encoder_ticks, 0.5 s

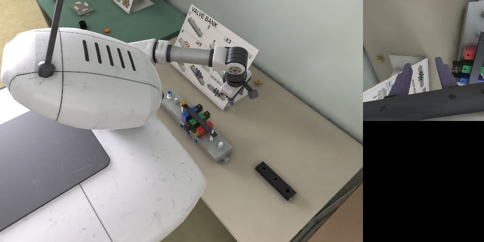R joints -80 108 74 126 80 84 31, 655 93 193, 27 6 -96, -95 -17 -27, 44. Torso joints 641. Base. Camera 96 -315 937, 36 48 -80, 80 -60 0
1140,3277,2892,3476,2961,3006,2397,44,641,0,0,2048

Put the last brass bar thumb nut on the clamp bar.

1140,3277,2892,3476,2961,3006,2397,44,641,25,-64,2048
